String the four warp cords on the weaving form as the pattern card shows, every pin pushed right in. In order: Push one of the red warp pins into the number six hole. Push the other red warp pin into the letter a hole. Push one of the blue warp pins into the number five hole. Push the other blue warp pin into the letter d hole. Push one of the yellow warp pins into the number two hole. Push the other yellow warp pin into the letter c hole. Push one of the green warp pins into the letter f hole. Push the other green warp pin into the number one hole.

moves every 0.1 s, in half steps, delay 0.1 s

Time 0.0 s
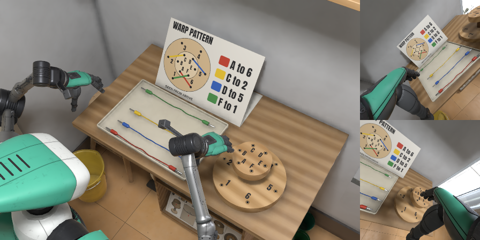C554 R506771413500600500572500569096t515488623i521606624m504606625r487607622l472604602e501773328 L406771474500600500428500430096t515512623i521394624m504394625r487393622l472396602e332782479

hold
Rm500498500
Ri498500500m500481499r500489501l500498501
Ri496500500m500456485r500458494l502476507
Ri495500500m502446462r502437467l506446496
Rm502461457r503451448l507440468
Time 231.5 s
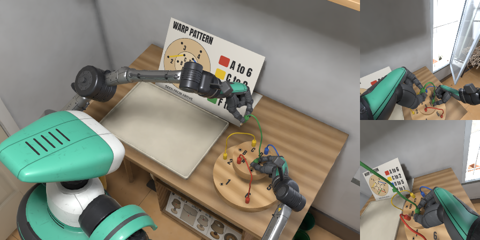C554 R546790418434554552570519569003t515533625i516559627m507543574r490541566l479539560e512783310 L532737425532588466428500431002t515465624i516441625m507455562r490457556l478458551e425729452

Rt502519493i503481492l501500497
Rt502520492i503481492m500500497r500500497
Rt502521492i503481492m500500497r500500497l501501497
Rt502520493m500500497r500500497
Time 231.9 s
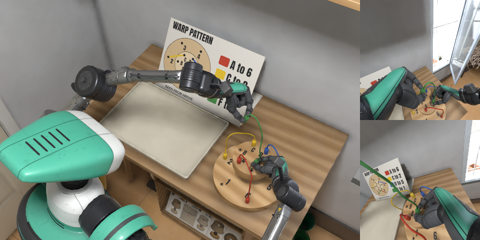C554 R546790418434554552570519569002t515534624i516558625m507544571r490541563l479539557e512783310 L532737425532588466428500431002t515465624i516441625m507455562r490457556l478458551e425729452

Rm500500497r500500497l500500498
Rm500500497r500500497l500500498
hold
R499498499500498497500m500500497r500501497l500501498 L497502500
R497496500500496494500 L494506500
R497494500499496490500m500500497l500501498 L493510501
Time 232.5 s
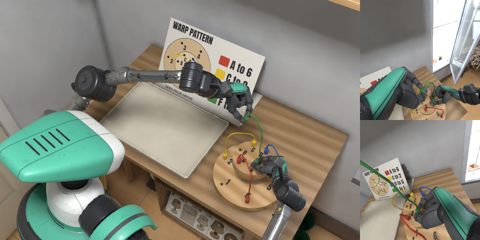C554 R546790418434555552570518569002t515534624i516558625m507544566r490541558l479540553e512783310 L532738425532588466428500431002t515465624i516441625m507455562r490457556l478458551e425729452

R497494500498494489500 L491512502
R494494500498492489500m500501498r500501499l500501499 L491512502
R494494500499492487500 L493512501
R494494500498494486500 L493512501
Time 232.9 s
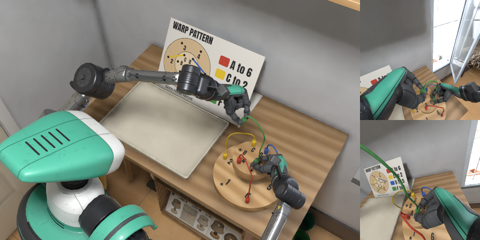C554 R545790418436560548568514572002t515534624i516558625m507544563r490542556l478541551e512783311 L531740426533588466428500430002t515465624i516441625m507455562r490457556l478458551e423730456

R494496500498494486500 L490514501
R493496498498492486500 L489512502
R492496500499492487500 L490512501
R492496500498494489500 L492512500
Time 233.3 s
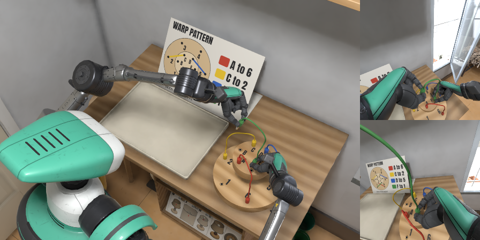C554 R544789418441567544565508575002t515534624i516558625m507545563r490542556l478542551e513783311 L529743426533588466428500431002t515465624i516441625m507455562r490457556l478458551e422730459

R493498498498494489500 L493512501
R494496500498494489500 L494510500
R496496501500496492500 L496506498
R497498500
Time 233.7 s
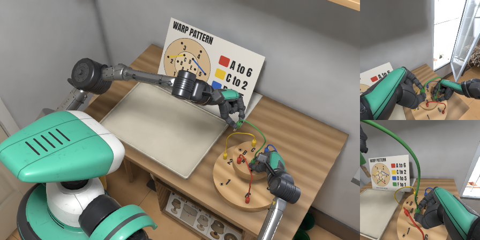C554 R543789418445573540562504578002t515534624i516558625m507545563r490542556l478542551e513782311 L527746426533588466428500430002t515465624i516441625m507455562r490457556l478458551e420731461

L497500500
hold
hold
hold
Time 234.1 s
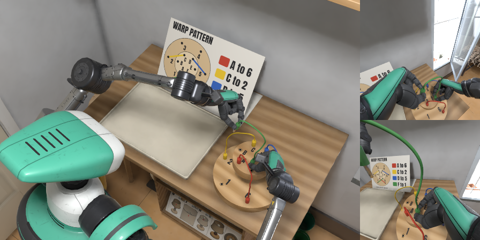C554 R543789418446573540562502579002t515534624i516558625m507545563r490542556l478542551e512782311 L527746426533588466428500430002t515465624i516441625m507455562r490457556l478458551e420731462

R497500500
R497502500499500499500
R500504500
R500504500
R500506500
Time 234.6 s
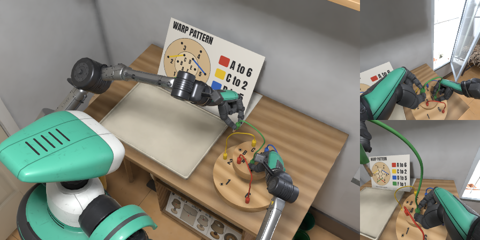C554 R543789418446574540562502579002t515534624i516558625m507545563r490542556l478542551e512782311 L527746426532588466428500431002t515465624i516441625m507455562r490457556l478458551e420731461

R499506499
R501504499
R501504499
R500504500
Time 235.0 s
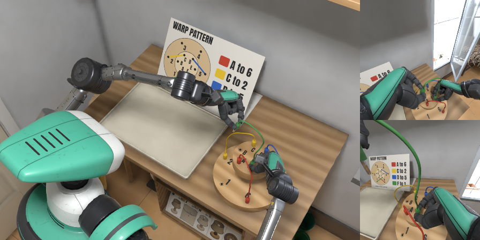C554 R543791417446574540562502579002t515534624i516558625m507545563r490542556l478542551e512782311 L527746426532588466428500431002t515465624i516441625m507455562r490457556l478458551e420731461

R500506500
hold
R500506500
R499506501
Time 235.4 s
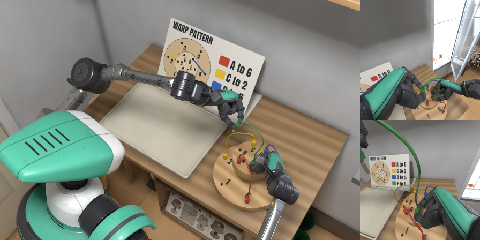C554 R543791417446574540562502579002t516534624i516558625m507545563r490542556l478542551e512782310 L527746426533588466428500431002t515465624i516441625m507455562r490457556l478458551e420731461

hold
hold
R500504500
R500500500
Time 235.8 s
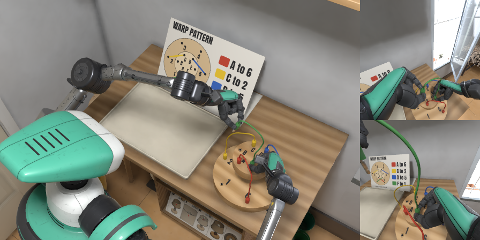C554 R543791418446574540562502579002t516534624i516558625m507545563r490542556l478542551e512782310 L527746426533588466428500431002t515465624i516441625m507455562r490457556l478458551e420731461

hold
R500498500
R499498499
R497498497
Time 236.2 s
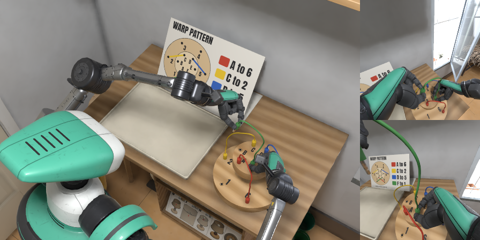C554 R543791417446574540562503579002t515534624i516558625m507545563r490542556l478542551e512782311 L527746426532588466428500431002t515465624i516441625m507455562r490457556l478458551e420731461

R497500497
R500502497
R501504499 L500500500
R501506499
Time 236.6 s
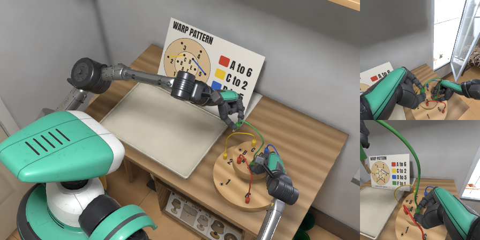C554 R543791417446574540562502579002t515534624i516558625m507545563r490542556l478542551e512782310 L527746426533588466428500431002t515465624i516441625m507455562r490457556l478458551e420731461

R500508500
R500510500
R499510501
hold
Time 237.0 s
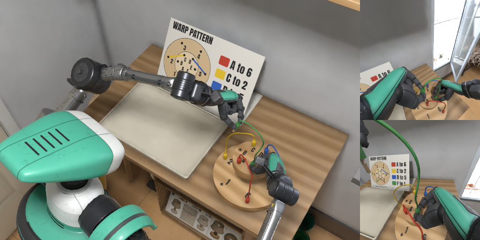C554 R543791417446574541562502579002t516534624i516558625m507545563r490542556l478542551e512782310 L527746426533588466428500431002t515465624i516441625m507455562r490457556l478458551e420731461

hold
hold
L499498501t502490497i501508498
R499508501 L496500501
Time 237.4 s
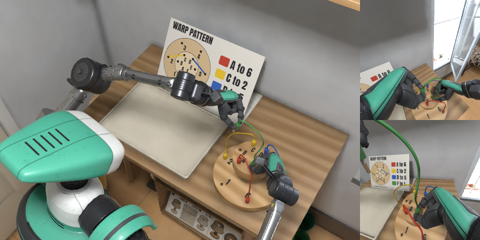C554 R543791417446574541562502579002t516534624i516558625m507545563r490542556l478542551e512782310 L527746426533588466428500431002t515465624i516441625m507455562r490457556l478458551e420731461

R499506501 L494502503
L493504504t501490497i501510497
R499506501 L493506504499500499500
L490510504497502497500
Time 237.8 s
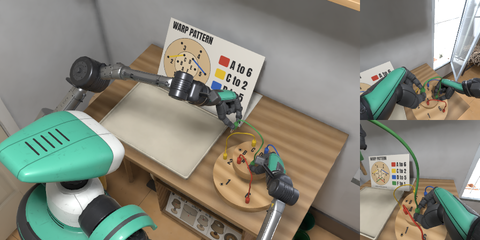C554 R543791417446574540562502579002t516534624i516558625m507545563r490542556l478542551e512782310 L525747426533588466428500431002t516464624i516440625m507455562r490457556l478458551e419731463

L487516506494502497500e479502524
L484522506494502497500
L483526505494502497500
L481532506495504494500
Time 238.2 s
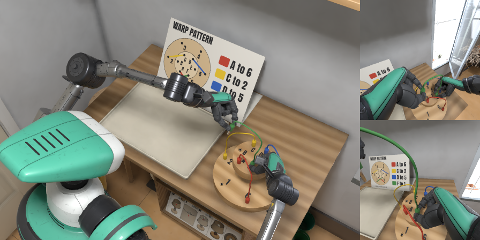C554 R543791417446574540562502579002t516534624i516558625m507545563r490542556l478542551e512782310 L522750427535586463427500432002t516464624i516440625m507455562r490457556l478458551e416731468

R499506501 L480538507495504494500
L481540506494502497500
Rt500520493r499501500 L486540505494502497500
L487542504494502497500
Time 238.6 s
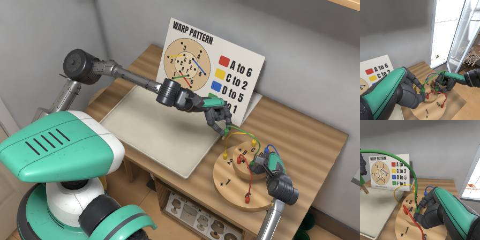C554 R543791417446574540562502579002t516534624i516558625m507545563r490542556l478542551e512782310 L518758428537583459426500433002t516464624i516440625m507455562r490457556l478458551e411735475

L486542502494502497500t500490497i502511496
L487542501496502496500e483512520
L489542499496502496500
L492542497494502497500
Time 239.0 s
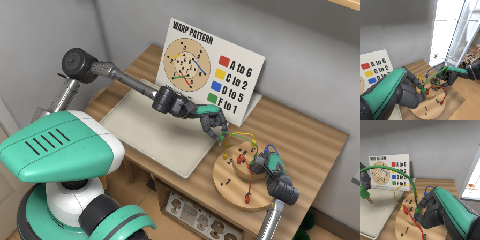C554 R543791417446574540562502579002t516534624i516558625m507545563r490543556l478542551e512782310 L516767429539580455425500434002t516465624i516441625m507455562r490457556l478458551e408739480

L493544498496502498500
L496546501497502497500
L496546501497502497500
L494546500496502498500e494516511
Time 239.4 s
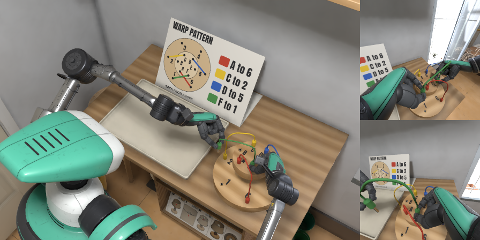C554 R543791417446574540562502579002t516534624i516558625m507545563r490543556l478542551e512782310 L514776428540578453424500435002t516465624i516441625m507455562r490457556l478458551e406743484

Re501500501 L494546497496502496500
L496548498
L496548498497502497500
L494556497496502498500
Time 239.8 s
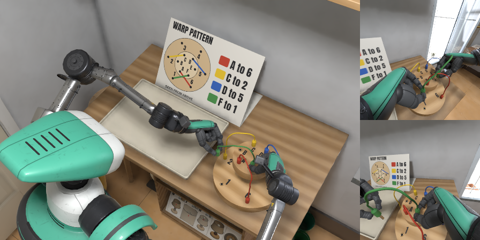C554 R543791417446574540562502579002t516534624i516558625m507545563r490543556l478542551e512782310 L513786428542576450423500436002t515465624i516441625m507455562r490457556l478458551e405746486

L494554497494500497500
L497548497497500497500
L499540499497502497500
L500530497
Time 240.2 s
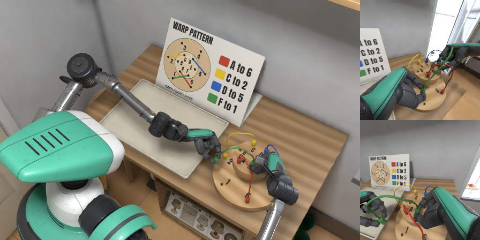C554 R543791417446574540562502579002t516534624i516558625m507545563r490543556l478542551e512782310 L512797427543574448423500437002t515465624i516441625m507455562r490457556l478458551e406753488

L500520500e501508501
L500510500
hold
hold
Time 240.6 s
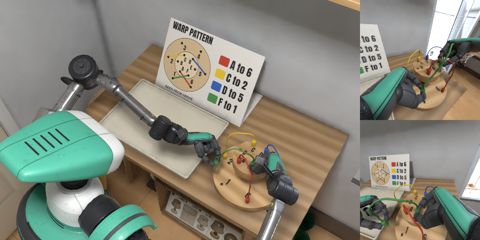C554 R543791417446574540562502579002t516534624i516558625m507545563r490543556l478542551e512782310 L512801427543573447422500437002t515465624i516441625m507455562r490457556l478458551e406756489

hold
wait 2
L503500500
hold
hold
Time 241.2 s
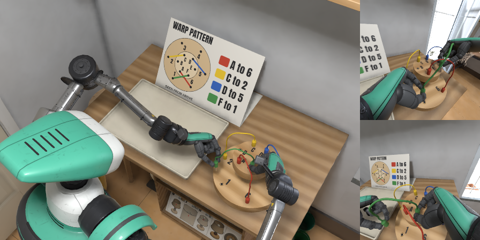C554 R543791417446574540562502579002t516534624i516558625m507545563r490543556l478542551e512782310 L512801427543573447422500437002t515465624i516441625m507455562r490457556l478458551e406756489

hold
L500502500500494500500
L500506500500490500500
L500510497500484500500
L499512496500478500500
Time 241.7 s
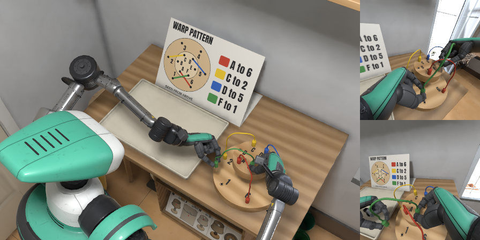C554 R543791417446574540562502579002t516534624i516558625m507545563r490543556l478542551e512782310 L512801427545573449424500434002t515465624i516441625m507455562r490457556l478458551e407756489

Rt499520493 L500512494500476500500e523500487
L502512493500478500500
L502512496500482500500
L501506499500486500500
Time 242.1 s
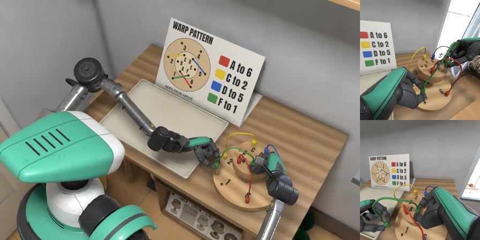C554 R543791417446574540562502579002t516534624i516558625m507545563r490543556l478542551e512782310 L513804426552573456436500423002t515465624i516441625m507455562r490457556l478458551e411757486

L501504499500492500500
hold
hold
hold
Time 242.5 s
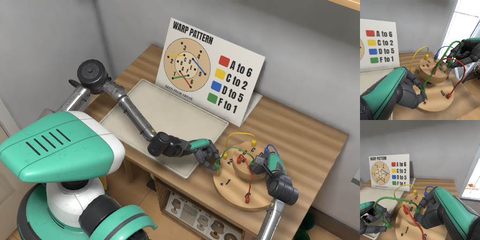C554 R543791417446574540562502579002t515534624i516558625m507545563r490543556l478542551e512782310 L513805426555573460441500419002t515465624i516441625m507455562r490457556l478458551e413757485

R500504503 L500500500
R500502503
R499498501
R499496501
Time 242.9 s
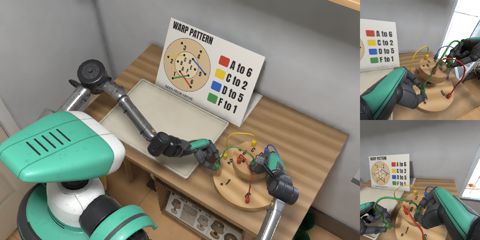C554 R543791417446574540562502579002t515534624i516558625m507545563r490543556l478542551e512783310 L513805426555573460441500419002t515465624i516441625m507455562r490457556l478458551e413757485

R500496500
R501496499t503520492
R503498500
hold
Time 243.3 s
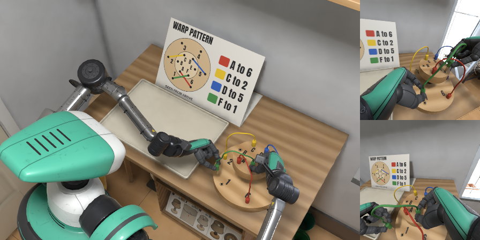C554 R543790417446574540562502579002t512534624i516558625m507545563r490543556l478542551e512783311 L513805426555573460441500419002t515465624i516441625m507455562r490457556l478458551e413757485

hold
R500502500t505520493
hold
hold
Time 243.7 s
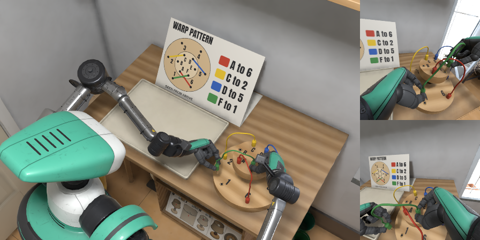C554 R543790417446574540562502579002t513534624i516558625m507545563r490543556l478542551e512783311 L513805426555573460441500419002t515465624i516441625m507455562r490457556l478458551e413757485

hold
R499498499
R497498497
R497500497
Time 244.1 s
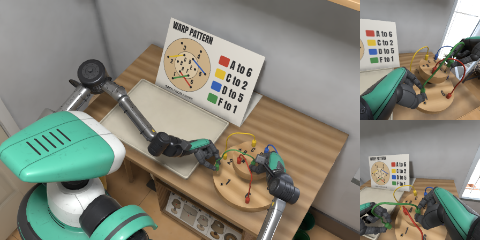C554 R543790417446574540562502579002t513534624i516558625m507545563r490543556l478542551e512783311 L513805426555573460441500419002t515465624i516441625m507455562r490457556l478458551e413757485

R500502497
R501504499
R500506500t505521493i503482493
R499506501
